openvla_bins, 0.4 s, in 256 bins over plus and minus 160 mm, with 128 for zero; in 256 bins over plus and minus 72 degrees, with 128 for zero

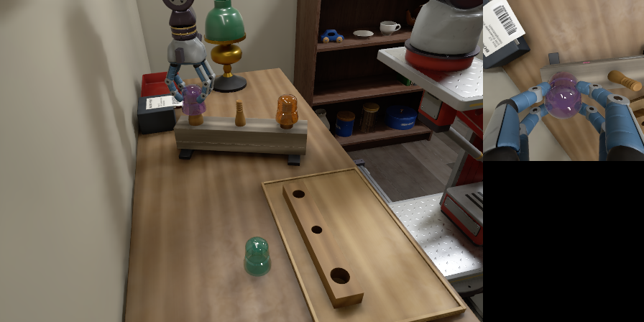R -130 -176 926, 4 81 59, 97 11 -21, 39, tips 18 -27 146, 18 27 146, -18 26 146, -18 -27 146. Base. Camera 566, -5 -81 -59

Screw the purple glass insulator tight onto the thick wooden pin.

128 128 129 131 187 171 47 128 127 128 128 129 128 128 129 129 128 127 128 128 128 128
